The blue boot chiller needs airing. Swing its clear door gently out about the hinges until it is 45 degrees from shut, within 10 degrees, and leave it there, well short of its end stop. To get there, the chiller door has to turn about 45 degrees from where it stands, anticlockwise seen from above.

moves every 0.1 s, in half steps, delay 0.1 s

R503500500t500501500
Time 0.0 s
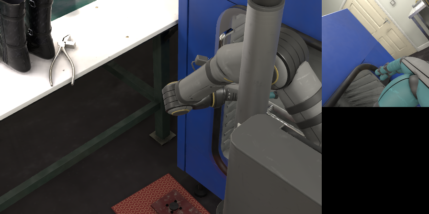C542 R555692489565501576576504435081t513490603i518589604m503589605e547639433

R503500500503502503500t500506501i500494501m500494500
R503502500506506509500t500511501i500489501m500488500
R506508500514512517500t500515501i500487501m500488500
R506514500522518529500i500490500m500489500
R504520504533524540500t500508500i500496500m500498500
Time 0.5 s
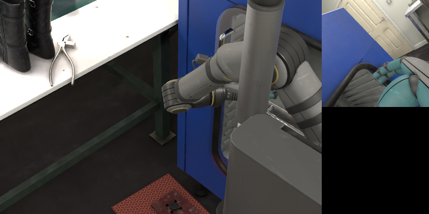C542 R555693489567501574574509433066t513500605i518578606m503579605e547639434

R501524507539530549500t500501500i500500499m500498500
R497528511543534556500t500503500i500499500m500499500
R491532514546536559500t501513499i500492500m500494500
R484532521547538560500t500500499i500498500m500498500
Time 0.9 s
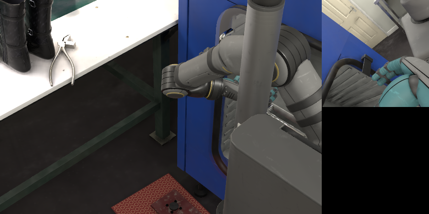C542 R555697489577505563556540428055t513507605i518574605m503575605e548639436

R480532525547538560500t500496500m500499500
R476532532549538561500
R471532536549538561500t500497500
R467530543549538561500
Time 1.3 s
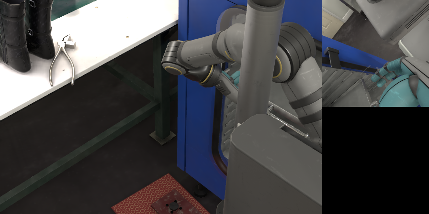C542 R552704493586520547516577438052t513507605i518572605m503572605e552638438

R464526549547536560500
R463524556547536560500e514492503
R460520559547536560500e514492500
R460516565549536561500
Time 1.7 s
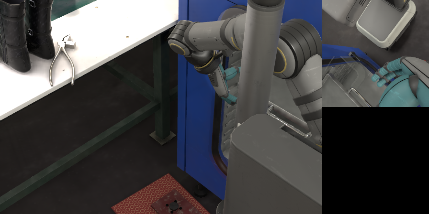C542 R545709501585538536476590462053t513507604i518572605m503572605e554637439

R460512567549536561500
R461510572549536561500
R464506575549538561500
R465502579549536561500
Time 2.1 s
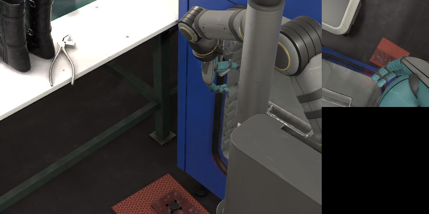C542 R538712512576557531442581496053t513507604i518572605m503572605e557636440

R469498580549536561500
R472494580549536561500
R476490579549536561500
R484488578549536559500
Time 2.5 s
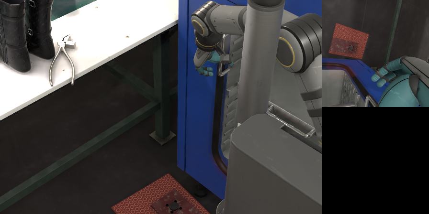C542 R532713526561572534421553530053t513507604i518572605m503572605e559635440

R488486573546534556500
R494486565540530550500
R498488555536526543500
R505492542528518534500
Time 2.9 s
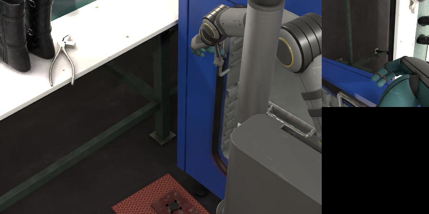C542 R529711538545578542419517556053t513507604i518572605m503572605e558636440

R508500531518512521500
R510502521511506511500
hold
hold
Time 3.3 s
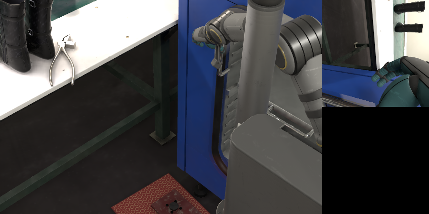C542 R529711543539579548422501562053t513507604i518572605m503572605e556637440

hold
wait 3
R504498499
hold
hold
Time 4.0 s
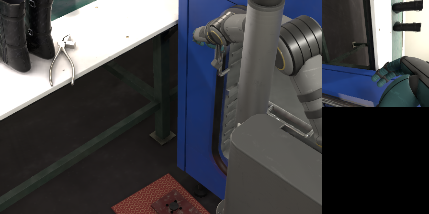C542 R530711544538579548422500562053t513507604i518572605m503572605e556637440

hold
R513508510t500502500i500497500m500497500
R522520520t500506500i500496500m500498500
R535532533t500503500i500498500m500498500
R539538540t500505500i500495500m500495500
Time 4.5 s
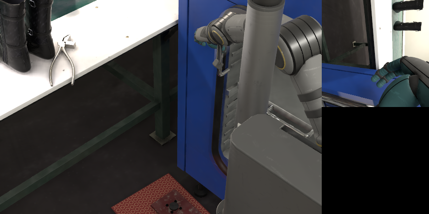C542 R532713546539579548422500562047t513510604i518569605m503570605e557638443

R539536543t500504500i500495500
R535534539t500504500i500495500m500495500
R528526529t500504500i500496500m500495500
R520518520t500502500i500498500m500499500
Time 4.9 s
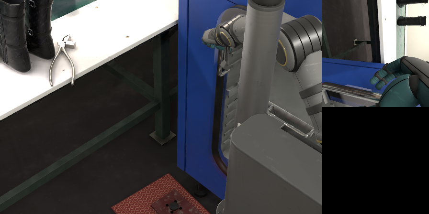C542 R537719552539579548422500562038t513514604i518564605m504565605e561642450

R513510513t500511498i500493499m500496499
Rt500501500i500499500m500498500
Rt500504500i500497500m500497500
R501498499t501510498i500492499m500495499
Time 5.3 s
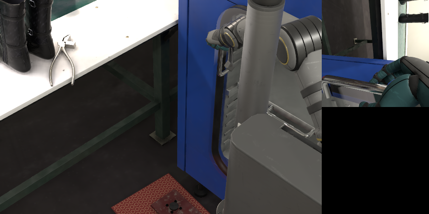C542 R539721554539579548422500562028t513520604i518559605m504562605e562644451

Rt500503500i500496500m500496500
Rt499502501i500497501m500496501
Ri500498501m500496501
Rt499502501i500496500m500495500
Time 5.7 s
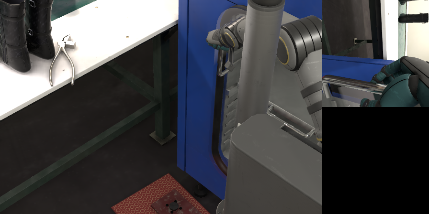C542 R539721554538579548422500562020t513524604i518555605m504557606e562644451

Rt500504500i500494500m500494500
Rt500505500i500494500m500494500
Rt500505500i500495500m500494500
Rt500505500i500494500m500494500
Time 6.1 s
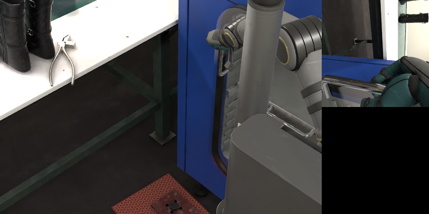C542 R539721554538579548422500562011t513527605i518550606m504551606e562644451

Rt500505500i500499500m500494500
Rt500505500i500499499m500495500
Rt500505500
Rt501506497i499492497m500498498
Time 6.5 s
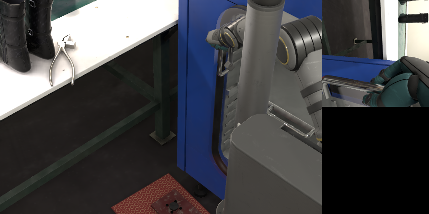C542 R539721554538579548422500562000t513533605i518548606m504543606e562644451

Rt502516493i499485495m500495497
Rt502519490i499483493m500494496
Rt502519490i499482492m501494496
Rt503521489i499481491m501494497
